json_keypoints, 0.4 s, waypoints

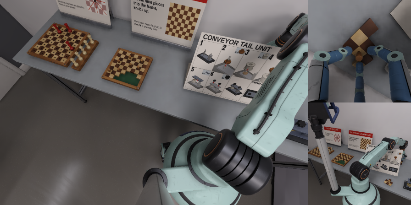R 488 -481 29, -1 0 -100, 18 98 0, 37, tips 0 -26 146, 23 13 147, -23 13 146. Base. Head -5 69. Camera 24 205 695, 36 -3 -93, -9 -100 0
{"arm": {"points": [489.0, -481.3, 149.3, 483.1, -508.9, 29.3, 493.4, -453.3, 29.4], "thumb": [0.0, -26.0, 146.1], "index": [22.7, 13.4, 146.7], "middle": [-23.0, 13.4, 146.4]}, "base": [0.0, 0.0, 0.000], "head": [-0.089, 1.200]}

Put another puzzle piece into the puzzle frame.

{"arm": {"points": [489.1, -481.4, 149.5, 484.5, -501.9, 29.5, 492.2, -460.5, 29.6], "thumb": [0.0, -18.8, 146.1], "index": [14.9, 8.8, 146.7], "middle": [-16.3, 9.9, 146.4]}, "base": [0.2, 0.1, -0.001]}
